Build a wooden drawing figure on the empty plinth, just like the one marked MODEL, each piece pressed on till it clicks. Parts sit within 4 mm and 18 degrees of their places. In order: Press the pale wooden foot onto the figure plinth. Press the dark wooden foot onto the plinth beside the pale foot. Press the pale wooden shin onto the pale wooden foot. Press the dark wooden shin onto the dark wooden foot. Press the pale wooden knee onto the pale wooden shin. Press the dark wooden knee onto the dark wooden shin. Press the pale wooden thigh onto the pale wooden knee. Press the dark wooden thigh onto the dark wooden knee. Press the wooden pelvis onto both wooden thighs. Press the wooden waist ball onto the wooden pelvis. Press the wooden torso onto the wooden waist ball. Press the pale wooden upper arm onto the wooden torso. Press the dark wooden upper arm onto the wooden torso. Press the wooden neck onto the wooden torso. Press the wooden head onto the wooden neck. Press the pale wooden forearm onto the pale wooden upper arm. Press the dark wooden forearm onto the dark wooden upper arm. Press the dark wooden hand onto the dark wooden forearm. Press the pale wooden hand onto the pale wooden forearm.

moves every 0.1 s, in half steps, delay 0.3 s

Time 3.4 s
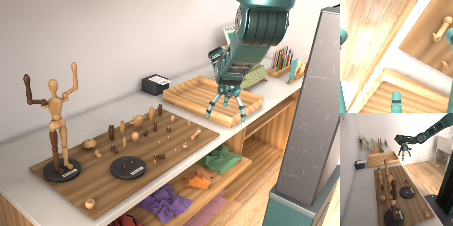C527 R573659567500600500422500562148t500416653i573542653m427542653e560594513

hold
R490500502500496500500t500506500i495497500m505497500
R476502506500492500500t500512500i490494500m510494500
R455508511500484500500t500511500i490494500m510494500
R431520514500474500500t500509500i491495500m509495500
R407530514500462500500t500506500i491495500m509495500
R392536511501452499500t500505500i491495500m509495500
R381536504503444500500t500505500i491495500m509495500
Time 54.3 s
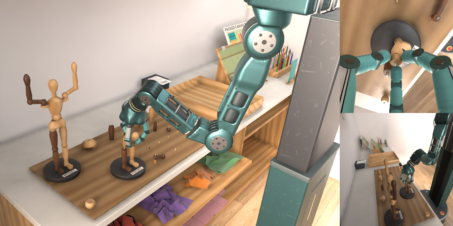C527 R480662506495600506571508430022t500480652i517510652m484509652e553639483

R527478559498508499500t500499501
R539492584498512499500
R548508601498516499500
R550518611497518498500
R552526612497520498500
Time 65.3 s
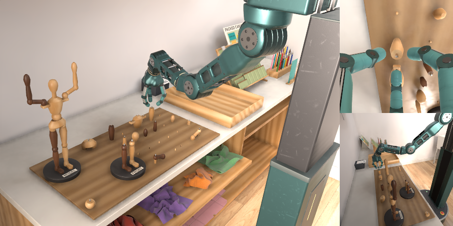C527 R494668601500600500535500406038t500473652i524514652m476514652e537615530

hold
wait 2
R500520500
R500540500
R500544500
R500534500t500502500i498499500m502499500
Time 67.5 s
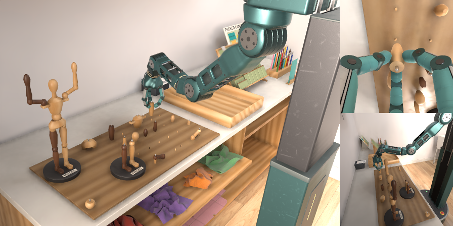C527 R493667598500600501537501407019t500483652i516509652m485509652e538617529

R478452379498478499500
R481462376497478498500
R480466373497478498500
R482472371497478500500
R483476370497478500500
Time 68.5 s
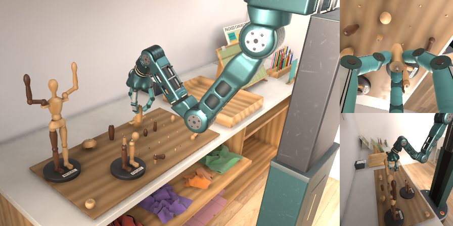C527 R483645536500600501567501426019t500483652i516509652m485509652e538631500

R491500417497490500500
R494508447
R497514472498496499500
R499510489
hold
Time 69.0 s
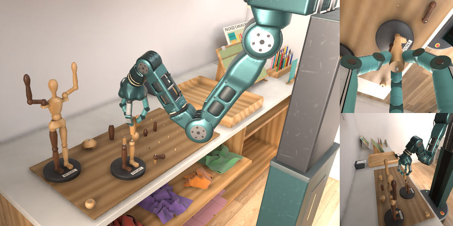C527 R480644508500600500576501435019t500483652i516509652m485509652e538634487

hold
hold
R500504500
R500508500
R500512500
R500512500
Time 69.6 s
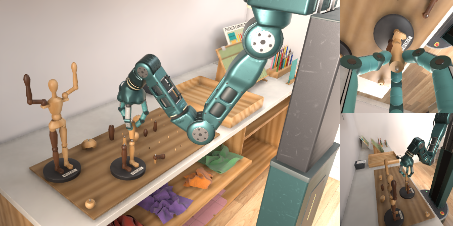C527 R480645507500600500577500436019t500483652i516509652m485509652e539634487

R500510500
R500510500
R500512500
R500512500
hold
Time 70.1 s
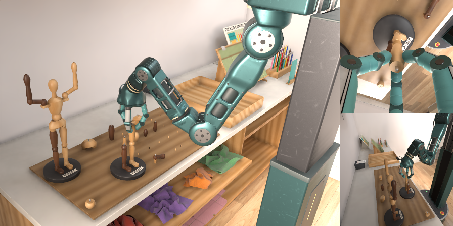C527 R480648507500600500577500436019t500483652i516509652m485509652e541635486

R500508500500500500500
hold
Rm521490488
Rt500511495i484491492m516492492
R500502500t500504499i494497498m506497498
R500498500t500499500i501500500m499500500
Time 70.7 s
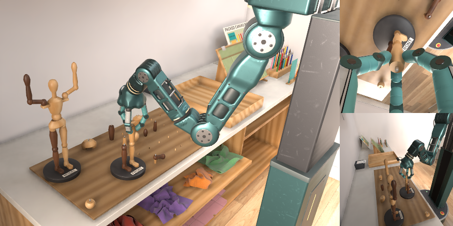C527 R480649507500600500577501436019t500483651i516509652m485509652e542635486

Rt500499500
Rt500498499i501501499m499501499
R500498500t500498499i501501499m498501499
R500496500t500495500i504502500m495503500
R500478500t500495501i504503501
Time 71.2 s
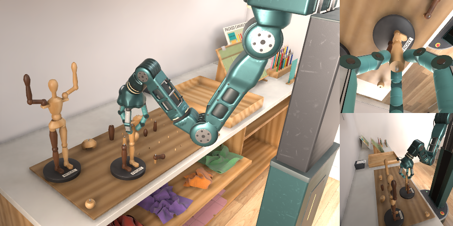C527 R480649507500600500577500436023t500481652i518510652m483510652e541635486

R499462502t500496501i503502501
R495460506
R489470514500502500500
R477484530500504500500t500499500
R462496552500508500500
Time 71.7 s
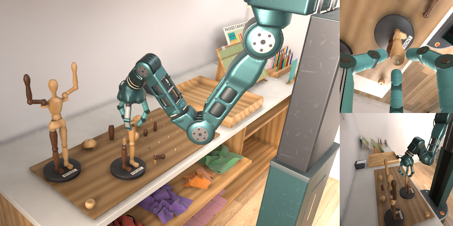C527 R479643507500600500577500436034t500475652i522513652m478513652e539634487

R448510573500510500500
R441522588500512500500
R440538595500516500500
R443548598502518501500
R450560596502516501500
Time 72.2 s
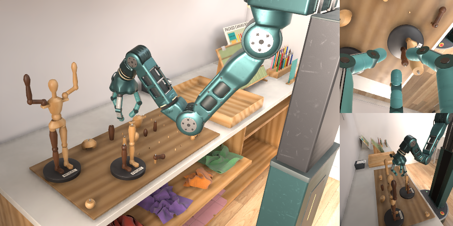C527 R470642520500600500573500432035t500474652i522513653m478513652e530629492

R457566593500516503500
R466570582500514503500
R474568569502512504500
R483560548503508502500
R489546527503504502500
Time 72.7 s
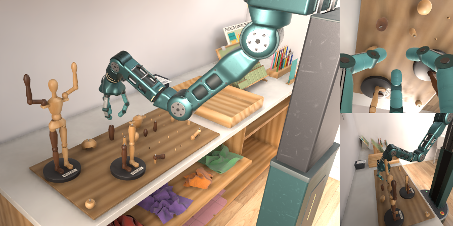C527 R456658547501600499561498421035t500474652i522513653m478513652e522620505

R496526512
R499508504502502501500
hold
hold
R500520497
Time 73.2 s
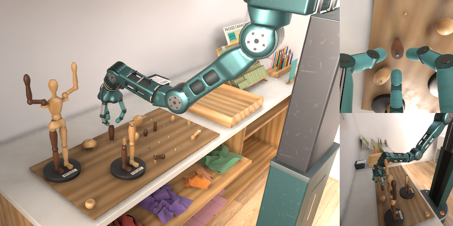C527 R454668554500600500558500418035t500474652i522513653m478513652e521618508

R500540497
R501544496
R500534497t500502500i497499500m502499500
R500522500t500504500i496497500m504498500
R500510500t500504500
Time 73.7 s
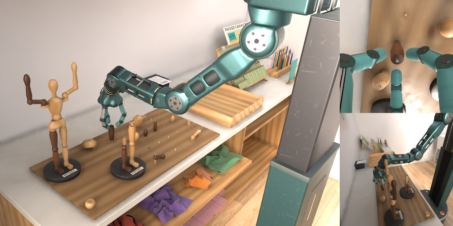C527 R454673553501600500557500418035t500474652i522513653m478513652e521618508

R500502500t500504500i495497500m504498500
Rt500504500i495497500m504498500
Rt500504500i495497500m504498500
Rt500499500i499499499m501500500
Rt500506497i491495495m508495496
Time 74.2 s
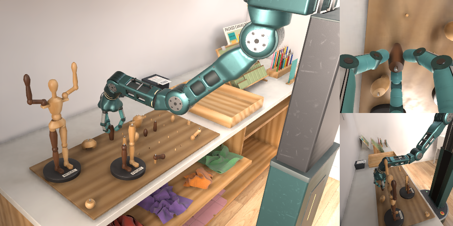C527 R453677553500600500557500418024t500479652i517510653m482510653e522619507

R500498500t500512494i483490490m516491491
R500480500t500517491i478488486m522487486
R500458497t500516492i479488487m521488487
R500434484
R500416467500498500500t500515493
R502410443
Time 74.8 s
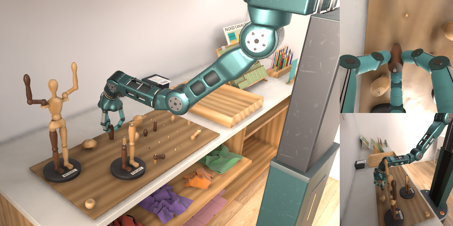C527 R454676553500600500557500418020t500481651i515508652m484509652e522619507

R505412420500496500500
R510422403
R519432395
R530444391
R542454391
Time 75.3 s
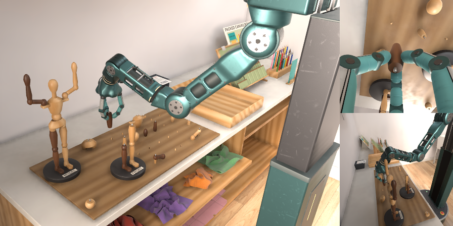C527 R454655542499600501559501419019t500482651i514508652m484509652e521620502

R553468394497502498500
R561480400497504498500
R557496418
R548512436
R531526461
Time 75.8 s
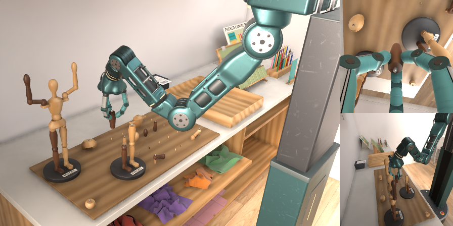C527 R463641514499600501559501419019t500482651i514508652m484509652e524625490

R518532481t500512494i483491490m518489489
R505522494t500510496i486493493m515491492
R501508498
hold
hold
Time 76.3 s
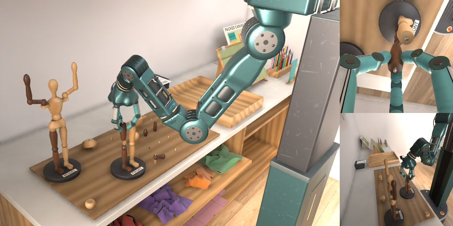C527 R473644500499600500558500418019t500482651i514508652m484509652e532631482

hold
hold
R502500501
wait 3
R503500500500500503500
R506502499499500507500
R506502499
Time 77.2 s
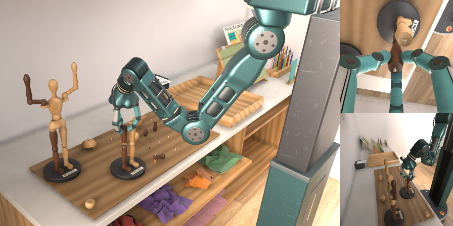C527 R474645500500600500558500418020t500481652i515508652m484509652e533631482

R503504500
R500508500
R500512500
R500512500
R500512500
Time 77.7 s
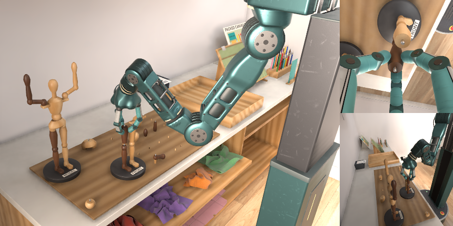C527 R475646500497600499558501418020t500481652i515508652m484509652e536633482

R500512500
R500510500
R502508501t500511495i485492492m516490491
Rt500513494i483491490m518488489
R500508500t500514493i481490489m520487488
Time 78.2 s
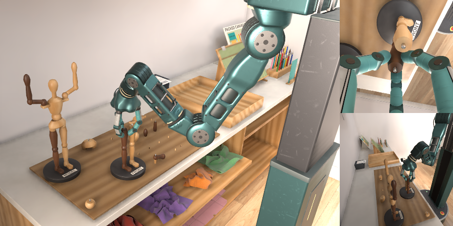C527 R474649500496600500558502418020t500481652i515508652m484509652e537633482

Rt500515493i480489488m521487487
Rt500511495i485492492m516490491
R500502500t500504499i495497498m506496498
R500496500t500499500i501500500m499500500
Rt500499500i501501500
Rt500498500i501501500m499501500
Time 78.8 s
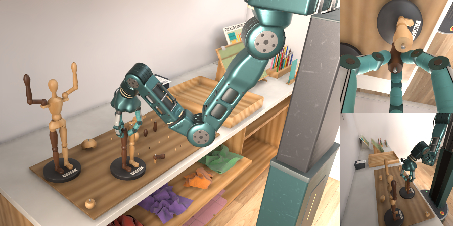C527 R474649500496600500558502418019t500482651i514508652m484509652e537633482

Rt500498500i502501500m498501500
R502494501t500495500i506503500m496502500
R500476500t500495500m496502500
R499458502i505503500
R489454507
